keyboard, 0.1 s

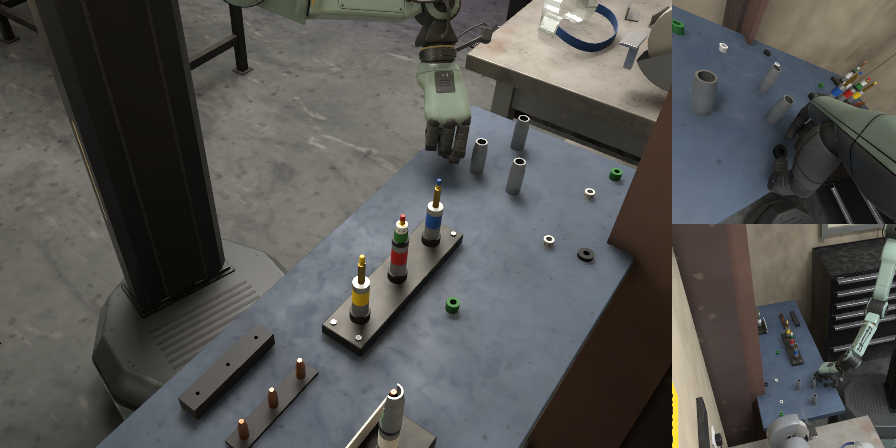R 204 757 964, 0 100 0, 9 0 -100, 20, tips 23 28 128, 23 83 130, 8 53 89, -13 48 80. Base. Camera 767, 0 70 71, 100 0 0

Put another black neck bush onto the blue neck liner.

> f5 s1 x1 thumb 0 1 0
